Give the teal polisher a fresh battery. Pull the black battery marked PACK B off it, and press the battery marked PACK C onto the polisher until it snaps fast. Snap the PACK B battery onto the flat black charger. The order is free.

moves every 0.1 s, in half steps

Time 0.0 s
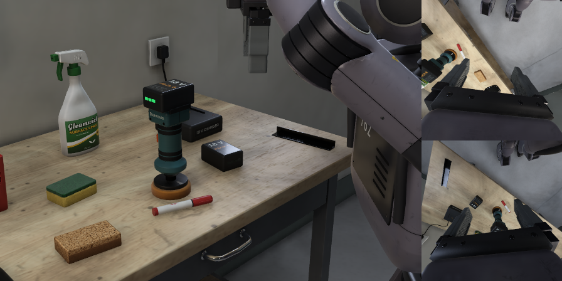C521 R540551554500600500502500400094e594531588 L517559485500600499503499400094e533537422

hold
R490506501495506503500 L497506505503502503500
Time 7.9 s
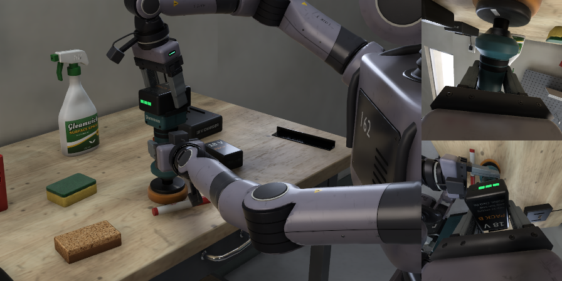C521 R476596550518597518429500570068e532548571 L475621552464517592407500464052e522601435

R501462498e501498498
R501464496e498504499 L500506498
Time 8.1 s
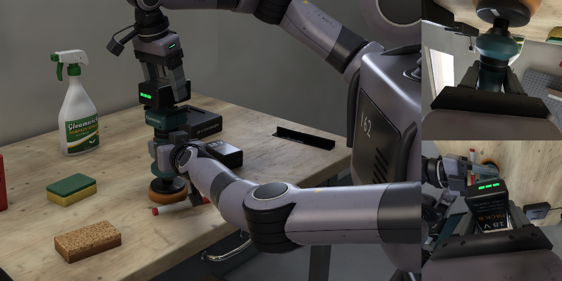C521 R477591549517597518429500570068e532547570 L475621552464517592407500463052e523602435

R499480502e498508500
R499482502e498506499 L500504500
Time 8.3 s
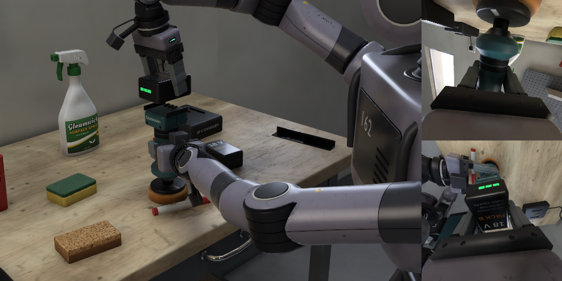C521 R477589550517597518429500570068e531548570 L475621552464517592407500464052e523602435

R500482500e498506499
L500502500
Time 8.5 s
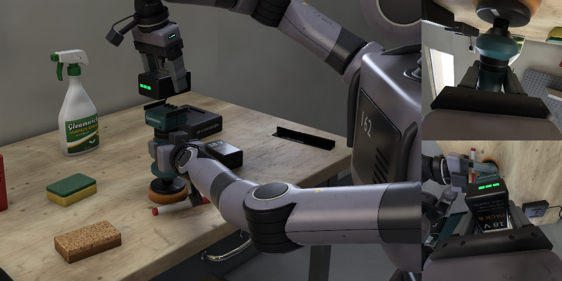C521 R477588550518597518429500570068e531549570 L475621552464517592407500463052e523602435

R500494500
hold
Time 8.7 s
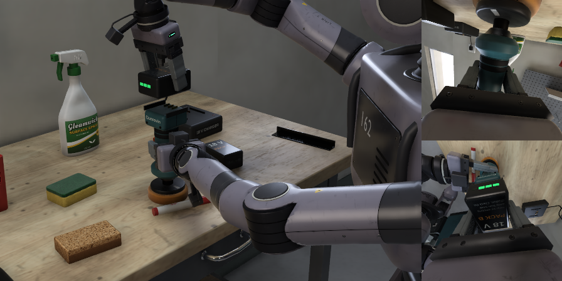C521 R477587550518597518429500570068e531549570 L475621552464517592407500463052e523602435

hold
R502498522500488500500
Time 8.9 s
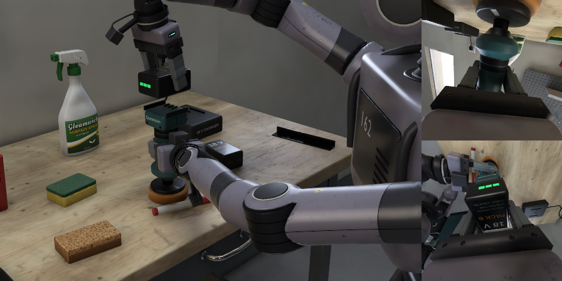C521 R477587550518597518429500570068e531549570 L475621552464517592407500463052e523602435

R504498547500476500500e527492526
R507500577498466500500e542480537
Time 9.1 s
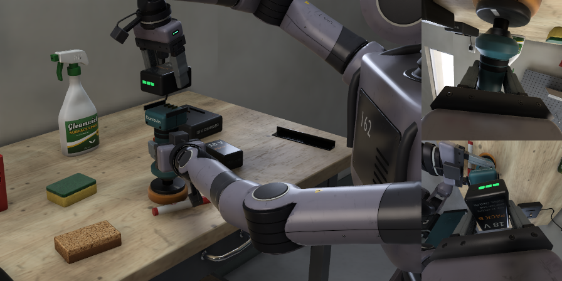C521 R477587556516597520421500561068e533548572 L475621552464517592407500463052e522602435

R510500596498456500500e551478545
R511504609500450500500e553494553
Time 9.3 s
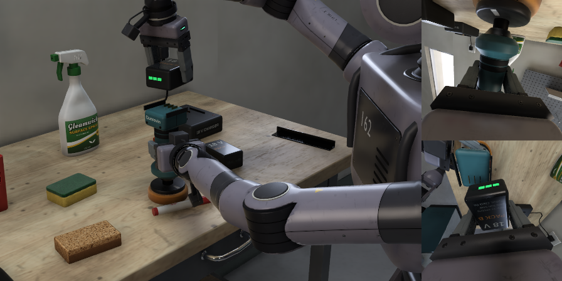C521 R478588567512597522412500547068e538546577 L475621552464517592407500463052e523601435

R510510613500448502500e553506555
R510520613500448502500e553512555
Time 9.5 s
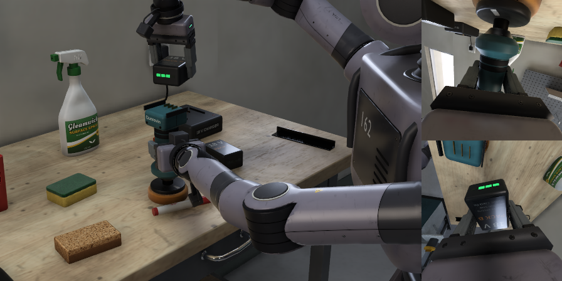C521 R480589579507597524404500529068e543546583 L475621552464517592407500464052e522602435

R510528611500448500500e549522554
R511536607500448500500e544534553
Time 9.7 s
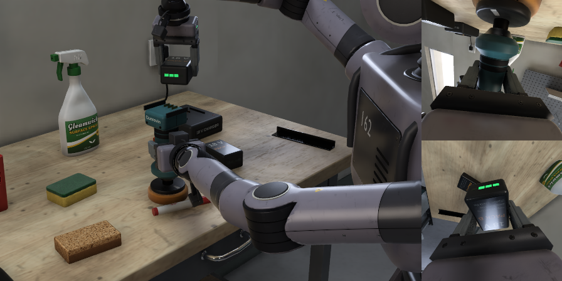C521 R481593591503597524401500510068e548548589 L475621552464517592407500464052e522601435

R510542605500450500500e543540549
R510548603500452502500
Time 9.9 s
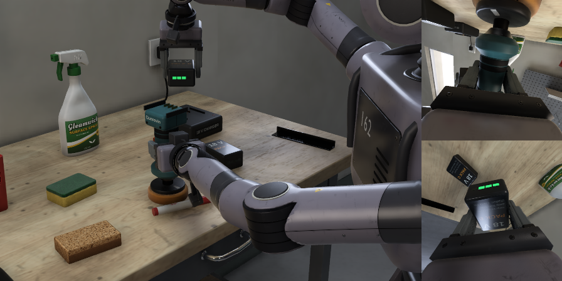C521 R482598602498597524400500492068e553553594 L475621552464517592407500464052e522601435

R509552601502452501500
R509554599502452500500
